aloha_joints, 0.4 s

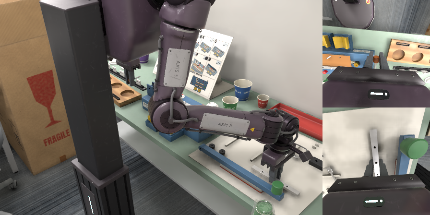R joints -18 -4 34 93 -25 -74 -96, 289 -383 17, 0 0 -100, -100 5 0, 16. L joints 49 80 -95 126 -54 -30 123, 249 295 146, 0 0 -100, 5 100 0, 17. Torso joints 947. Base. Camera -478 -742 779, 56 65 -52, 73 -68 -6
[0.861, 1.391, -1.665, 2.194, -0.939, -0.530, 2.147, 0.15, -0.312, -0.072, 0.587, 1.626, -0.439, -1.299, -1.677, 0.14, 0.947, 0.000, 0.000, 0.000]

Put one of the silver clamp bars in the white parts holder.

[0.862, 1.390, -1.664, 2.193, -0.941, -0.530, 2.149, 0.00, -0.309, -0.062, 0.581, 1.606, -0.433, -1.285, -1.675, 0.00, 0.947, 0.000, 0.000, 0.000]
